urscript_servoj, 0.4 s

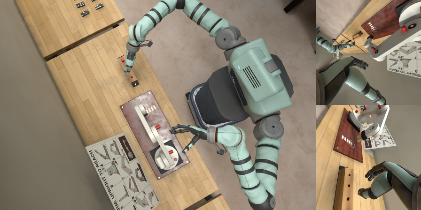R joints 64 82 -37 97 115 -63 -16, 606 -310 922, 27 -6 -96, 55 83 10, 33, tips 13 17 105, 18 62 105, 4 62 105. L joints 109 79 -48 134 86 -83 -25, 518 134 1176, 99 15 0, -13 84 53, 81, tips 13 11 103, 18 -89 104, 3 -90 105. Torso joints 141. Base. Camera 591 94 2055, -5 -14 -99, -94 34 0
servoj([1.1128, 1.4301, -0.6484, 1.6927, 2.0144, -1.0976, -0.2751]) # right
rq_move(151) # right
set_thumb([0.013, 0.017, 0.105]) # right
set_index([0.018, 0.062, 0.105]) # right
set_middle([0.004, 0.062, 0.105]) # right
servoj([1.8969, 1.3809, -0.8435, 2.3354, 1.5050, -1.4424, -0.4322]) # left
rq_move(0) # left
set_thumb([0.013, 0.011, 0.103]) # left
set_index([0.018, -0.089, 0.104]) # left
set_middle([0.003, -0.090, 0.105]) # left
set_torso([0.141])
set_base([0.000, 0.000, 0.0000])

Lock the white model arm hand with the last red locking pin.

servoj([1.1802, 1.3809, -0.6881, 1.4809, 2.1626, -1.2709, -0.2730]) # right
rq_move(150) # right
set_thumb([0.013, 0.016, 0.105]) # right
set_base([0.000, 0.000, -0.0002])
